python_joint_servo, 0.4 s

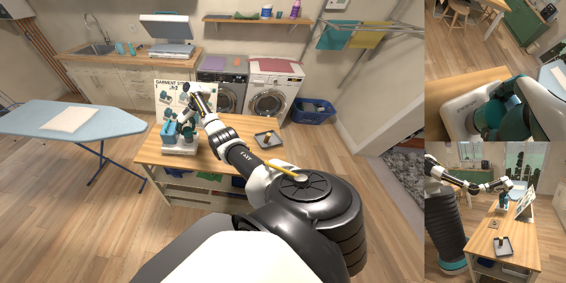R joints 52 17 53 49 -102 -80, 581 -285 138, 0 0 -100, 20 98 0, 43, tips 16 16 124, 24 74 125, 6 75 125, -10 43 55, -22 42 51. Torso joints 457. Base. Head -38 49. Camera 54 -52 696, 52 -40 -76, -61 -79 0
arm.servo_j([0.908, 0.294, 0.922, 0.849, -1.778, -1.392])
arm.gripper.move(0.043)
arm.move_thumb(0.016, 0.016, 0.124)
arm.move_index(0.024, 0.074, 0.125)
arm.move_middle(0.006, 0.075, 0.125)
arm.move_ring(-0.010, 0.043, 0.055)
arm.move_little(-0.022, 0.042, 0.051)
torso.move(0.457)
base.move(0.000, 0.000, 0.000)
head.move(-0.660, 0.857)

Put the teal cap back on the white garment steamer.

arm.servo_j([0.632, 0.302, 1.379, 0.713, -1.539, -0.701])
arm.gripper.move(0.028)
arm.move_thumb(0.018, 0.058, 0.109)
arm.move_index(0.021, 0.053, 0.119)
arm.move_middle(0.006, 0.055, 0.118)
arm.move_ring(-0.010, 0.044, 0.055)
arm.move_little(-0.021, 0.042, 0.051)
